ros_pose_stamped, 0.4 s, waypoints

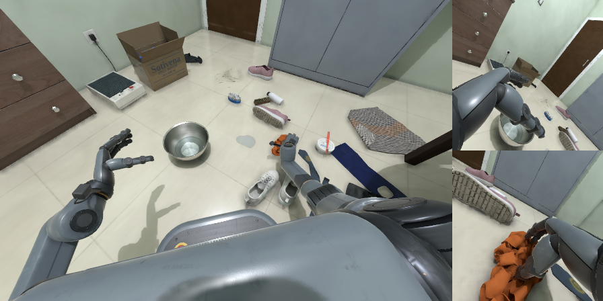R 602 -497 34, 36 -17 -92, 57 -74 36, 70, tips 18 2 124, 27 87 125, 6 89 125, -16 89 121. L 435 197 424, 59 -77 -26, -81 -57 -14, 96, tips 17 13 122, 29 -106 123, 6 -107 125, -18 -107 121. Camera 119 -14 799, 55 -11 -83, -20 -98 0
right_pose: {position: {x: 0.6017, y: -0.4975, z: 0.0345}, orientation: {x: 0.921, y: 0.331, z: 0.144, w: 0.145}}
right_gripper: {position: 0.0701}
right_thumb: {thumb_x: 0.0176, thumb_y: 0.0018, thumb_z: 0.1236}
right_index: {index_x: 0.0273, index_y: 0.0874, index_z: 0.1247}
right_middle: {middle_x: 0.0056, middle_y: 0.0893, middle_z: 0.1245}
right_ring: {ring_x: -0.0163, ring_y: 0.0888, ring_z: 0.1210}
left_pose: {position: {x: 0.4349, y: 0.1965, z: 0.4241}, orientation: {x: 0.683, y: -0.402, z: 0.565, w: 0.229}}
left_gripper: {position: 0.0960}
left_thumb: {thumb_x: 0.0169, thumb_y: 0.0126, thumb_z: 0.1220}
left_index: {index_x: 0.0291, index_y: -0.1060, index_z: 0.1235}
left_middle: {middle_x: 0.0056, middle_y: -0.1069, middle_z: 0.1246}
left_ring: {ring_x: -0.0180, ring_y: -0.1070, ring_z: 0.1210}

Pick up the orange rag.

right_pose: {position: {x: 0.6006, y: -0.4972, z: 0.0309}, orientation: {x: 0.921, y: 0.331, z: 0.144, w: 0.148}}
right_gripper: {position: 0.0561}
right_thumb: {thumb_x: 0.0168, thumb_y: 0.0092, thumb_z: 0.1235}
right_index: {index_x: 0.0270, index_y: 0.0795, index_z: 0.1246}
right_middle: {middle_x: 0.0056, middle_y: 0.0814, middle_z: 0.1245}
right_ring: {ring_x: -0.0161, ring_y: 0.0809, ring_z: 0.1210}
left_pose: {position: {x: 0.4438, y: 0.2516, z: 0.4348}, orientation: {x: 0.703, y: -0.409, z: 0.533, w: 0.234}}
